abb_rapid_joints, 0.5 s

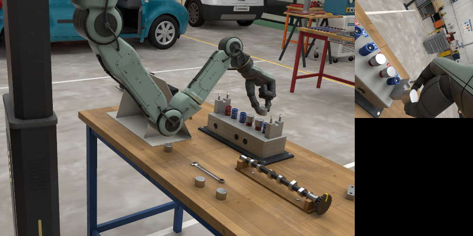R joints -7 31 109 -18 -100 -22, 700 -1 1061, 6 -42 -90, 98 17 -1, 14, tips 19 33 148, 20 79 150, 8 54 76, -13 52 68. Torso joints 656. Base. Camera -232 -1195 1549, 41 84 -35, 91 -42 7
MoveAbsJ [-6.7,30.9,109.1,-18.1,-99.5,-21.7], vmax, fine, tool0;
g_MoveTo 14.4;
Set_thumb [19.5,32.7,148.3];
Set_index [20.4,78.6,149.8];
Set_middle [8.4,53.8,75.6];
Set_ring [-13.4,52.0,67.8];
Set_torso [656.1];
Set_base [0.0,0.0,0.0];

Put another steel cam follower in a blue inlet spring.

MoveAbsJ [-8.7,34.0,97.9,-18.8,-91.5,-17.6], vmax, fine, tool0;
g_MoveTo 0.0;
Set_thumb [21.1,50.2,143.5];
Set_index [23.3,61.0,144.4];
Set_middle [8.4,53.9,75.5];
Set_ring [-13.4,52.1,67.8];
Set_base [0.1,0.0,0.0];
